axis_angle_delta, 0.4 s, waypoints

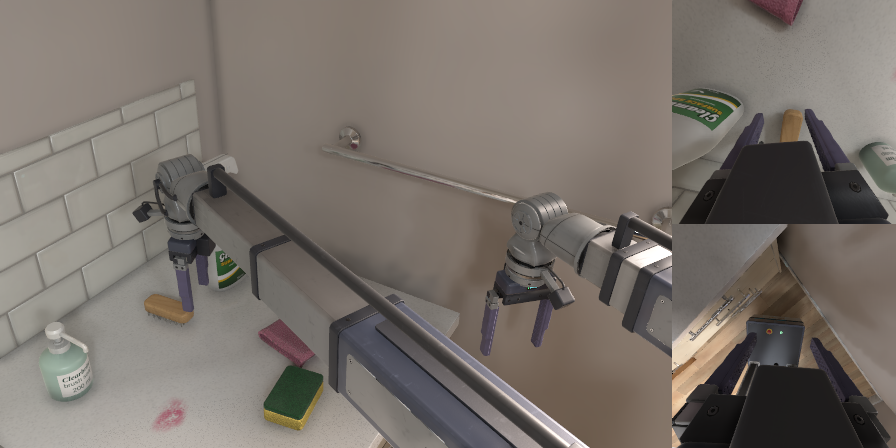R 479 -46 70, 0 0 -100, 0 -100 0, 80. L 726 443 70, 7 0 -100, -90 43 -7, 61. Camera -186 424 759, 82 -21 -53, -24 -97 2

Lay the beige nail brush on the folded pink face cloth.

right position: 0.0 0.0 0.0
left position: 1.9 5.4 -0.1; rotation: 0.01 0.31 -0.95 13.0
